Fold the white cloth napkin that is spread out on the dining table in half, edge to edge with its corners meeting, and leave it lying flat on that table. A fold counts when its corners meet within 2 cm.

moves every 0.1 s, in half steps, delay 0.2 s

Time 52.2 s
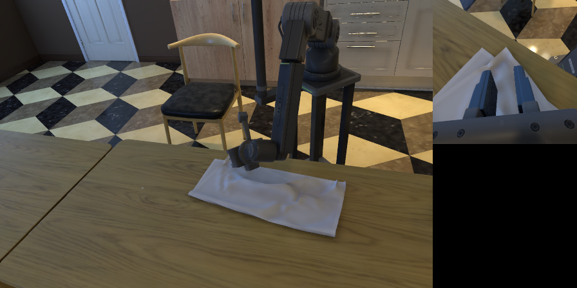C535 R494651442470560574593500538026

hold
R499500503500502500500
R496504511500508500500
R493512521500516500500
R488520535501526502500
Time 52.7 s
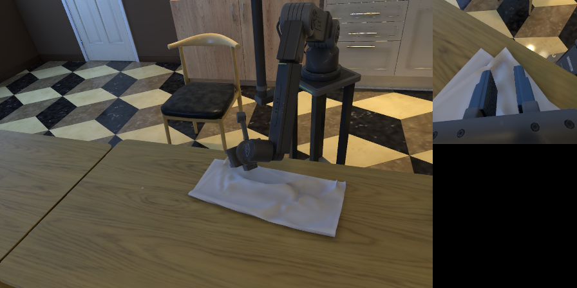C535 R493651442470560574593500537026

R486524543501534502500
R486524543500530500500
R490524534500520500500
R496524527500510500500
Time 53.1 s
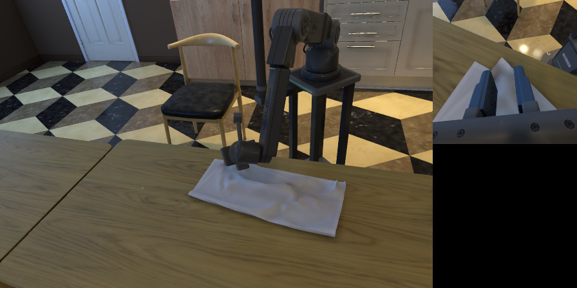C535 R491656450486560579599500517026

R496520520
R499512512
hold
R500500500
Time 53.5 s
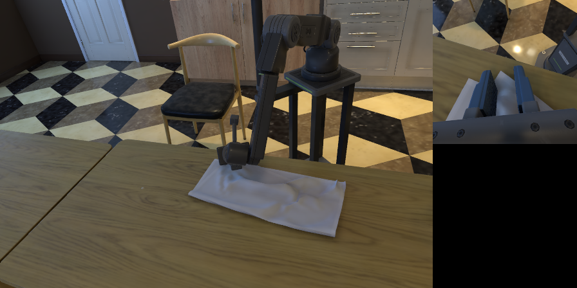C535 R490660455491560580599500511026

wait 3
R500502500
hold
R500504500
hold
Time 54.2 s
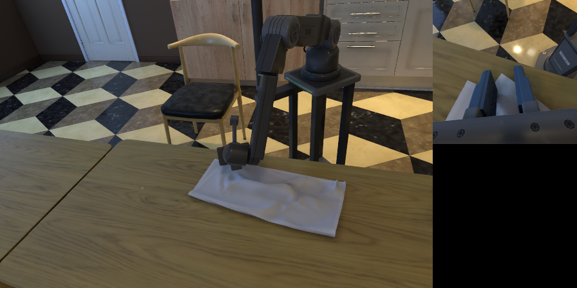C535 R490661455491560580599500511026

R500504500
hold
R500502500
hold
hold
R500502500499500498491
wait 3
R501502502
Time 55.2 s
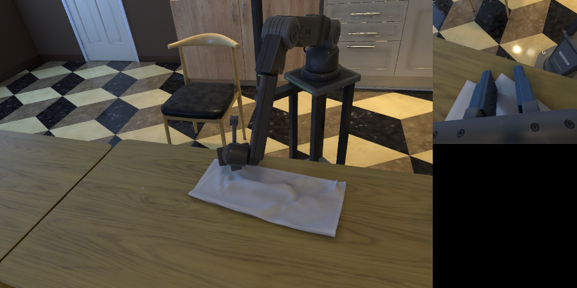C535 R490661455491560580599500511022

hold
R501502502500500500493
hold
R502502499
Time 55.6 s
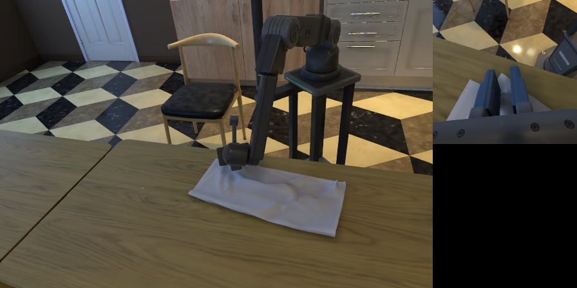C535 R490661455491560579599500511013

hold
R500502500500500500495
R500502500500500500495
hold
hold
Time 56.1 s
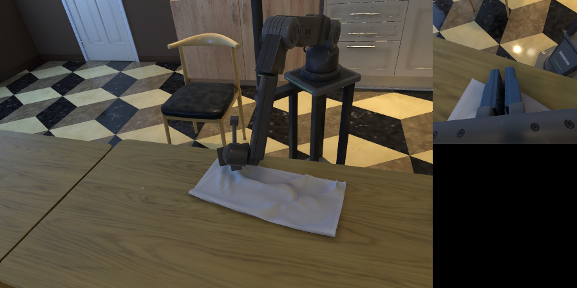C535 R490661455491560579599500511002

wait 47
R501500502
R500496500
R501492497
R500488496
R502486495
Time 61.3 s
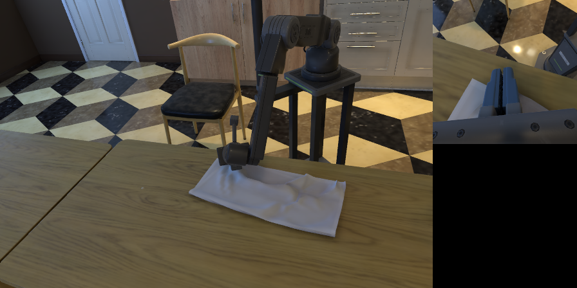C535 R490660455491560579599500511002

R502488495
hold
hold
hold
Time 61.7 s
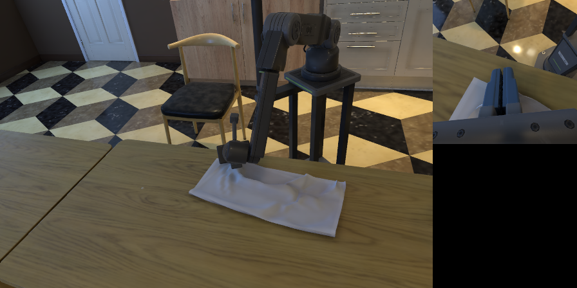C535 R490658454491560579599500511002

R487496500500494500500
R475494499500488500500
R466496499499484498500
R464500500499482498500
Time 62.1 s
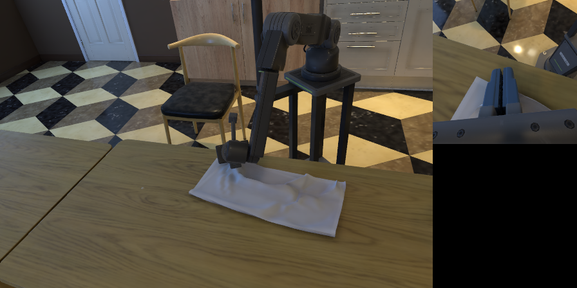C535 R488657454489560579599500514002

R467508501500482500500
R474512502500484500500
R485508501
hold
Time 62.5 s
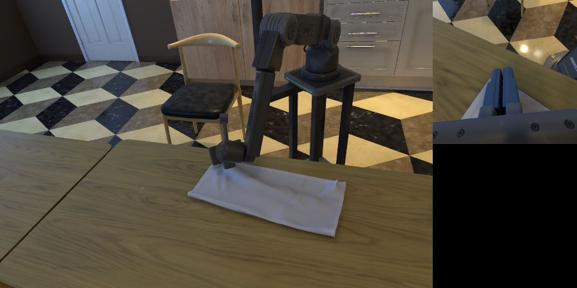C535 R481658454479560577596499527002

hold
hold
R501504502
R501506502500500500528
R500506500
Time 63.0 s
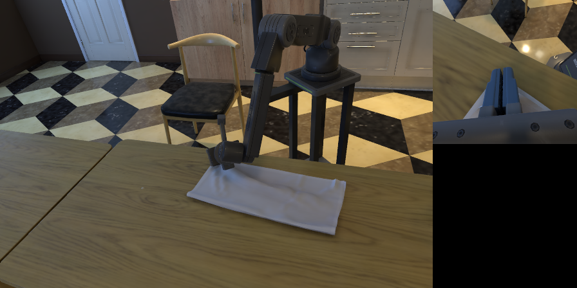C535 R480659454478561577596499528002

hold
R500500500
hold
hold
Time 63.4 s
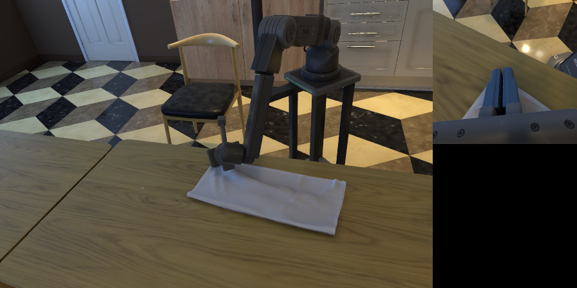C535 R480660454478560577596499528010

hold
hold
R500498500
R500488496
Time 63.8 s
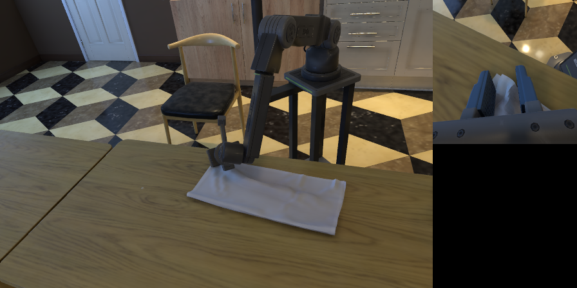C535 R480659454478561577596499528030

R504474489
R508462476
R511456463
R514456453
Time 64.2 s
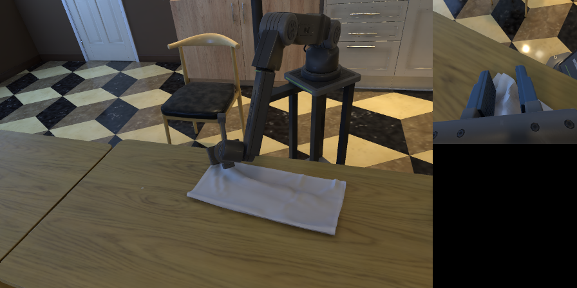C535 R481655451478561576596499528030

R514458448
R512468456
R509480469
R505490484
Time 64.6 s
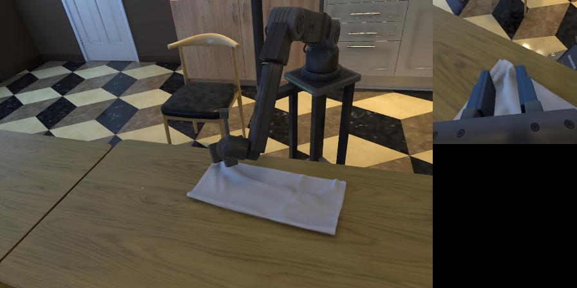C535 R483647442478561576596499528030

hold
hold
hold
R515494495500494500520
R534484488501486502500
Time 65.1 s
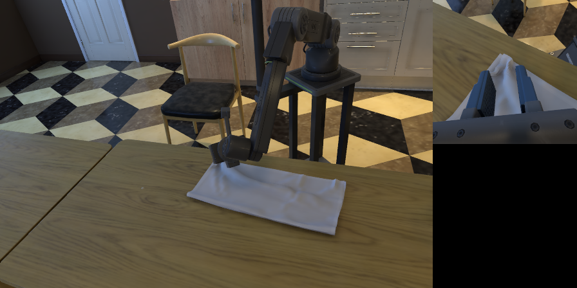C535 R484645439478561577596499528030

R559474475501474502500
R581466466503466501500
R600466459501458502500
R609468459502452504500
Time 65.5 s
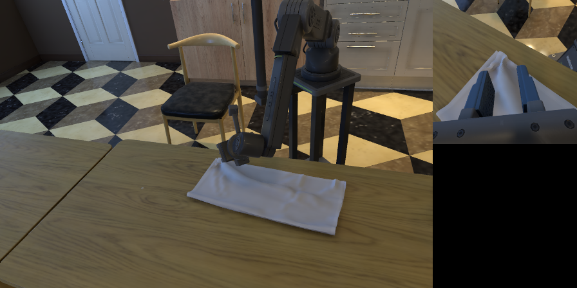C535 R493641436467560573591500541042

R615472461502450504500
R617478462501450502500
R620488463498450501500
R620494463500450500500
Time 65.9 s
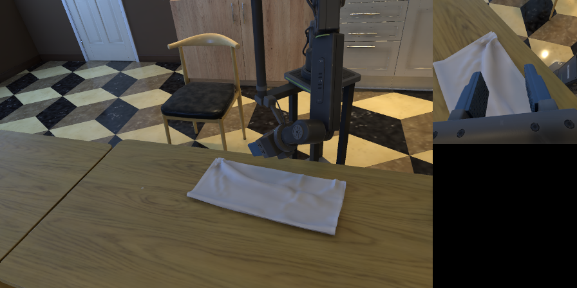C535 R517634427443558558572501570050

R621500464500448500500
R624506467500448500500
R626514471502448499500
R624520471501448497500
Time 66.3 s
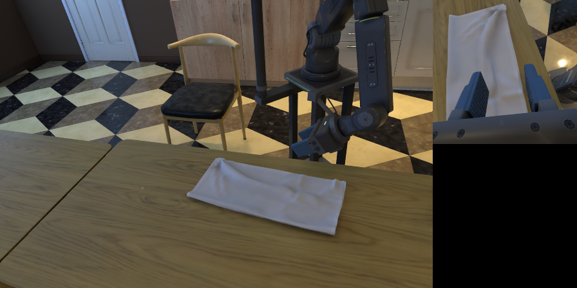C535 R543633420425558532540502592050

R615526474501452497500
R604530480503458496500
R580528485503466496500
R553520489502476499500
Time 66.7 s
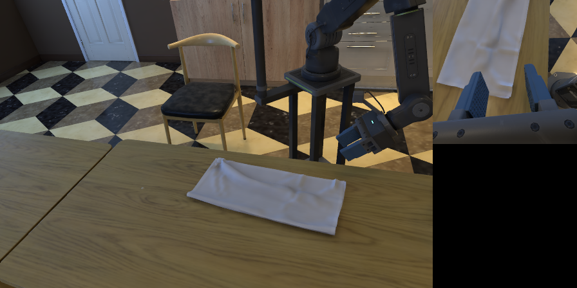C535 R568637414419558504505501600050

R526512494
hold
R500502500499500498500
R500500500
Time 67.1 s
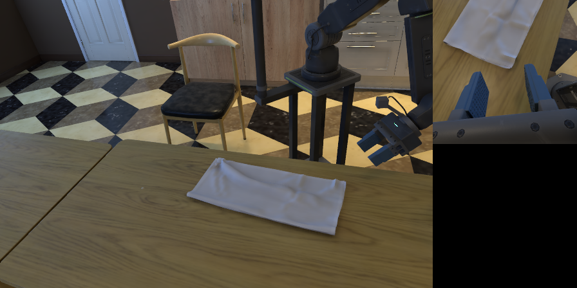C535 R578641412419559493490499600050

hold
hold
hold
hold
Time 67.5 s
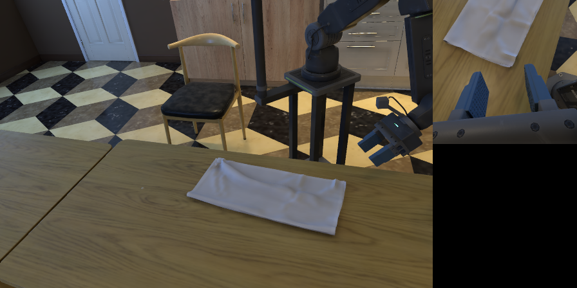C535 R578641412420559492490500600050

hold
hold
hold
hold
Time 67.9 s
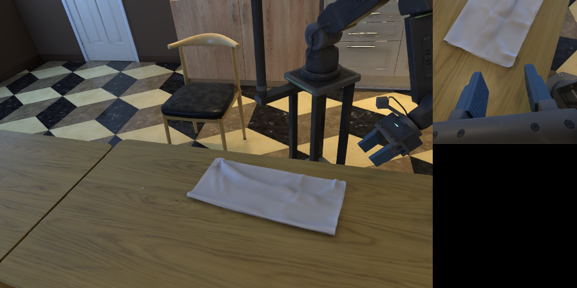C535 R578641412420559492490500600050

hold
hold
hold
hold
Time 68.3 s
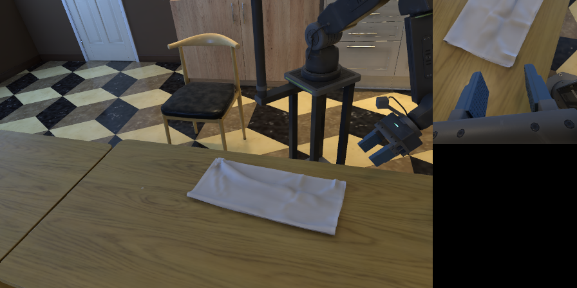C535 R578641412420559492490500600050

done
